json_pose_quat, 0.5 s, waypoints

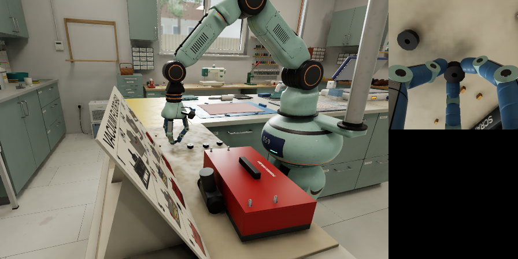R 531 -14 56, 0 0 -100, 100 -2 0, 19, tips 0 -16 146, 16 10 146, -16 9 146. Base. Camera 690 705 353, -30 -90 -33, -95 31 2
{"arm": {"position": [0.531, -0.014, 0.056], "rotation": [0.001, 0.714, 0.701, 0.001], "gripper": 0.019, "thumb": [0.000, -0.016, 0.146], "index": [0.016, 0.010, 0.146], "middle": [-0.016, 0.009, 0.146]}, "base": [0.000, 0.000, 0.000]}

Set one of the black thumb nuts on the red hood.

{"arm": {"position": [0.519, 0.091, 0.093], "rotation": [-0.003, 0.341, 0.940, 0.002], "gripper": 0.004, "thumb": [0.000, -0.004, 0.141], "index": [0.001, 0.000, 0.137], "middle": [-0.001, 0.002, 0.138]}}
